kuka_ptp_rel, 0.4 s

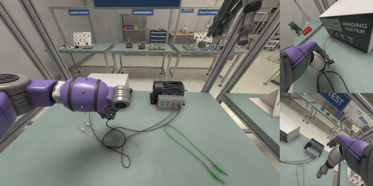R joints 13 139 40 106 119 -68 44, 442 -199 487, 0 0 -100, 100 0 0, 96, tips 15 -12 123, 21 106 124, 4 106 125, -13 107 122. L joints 108 36 -105 112 62 -107 152, 461 180 97, 4 -2 -100, -28 -96 1, 6, tips 14 -35 124, 23 -57 126, 6 -56 125, -10 -43 56. Torso joints 471. Base. Camera 153 4 521, 78 4 -63, 5 -100 0

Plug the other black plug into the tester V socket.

L: PTP_REL {A1 -0.33, A2 6.86, A3 0.50, A4 -10.24, A5 2.00, A6 1.54, A7 -0.54}
L: GRIP(0.0)
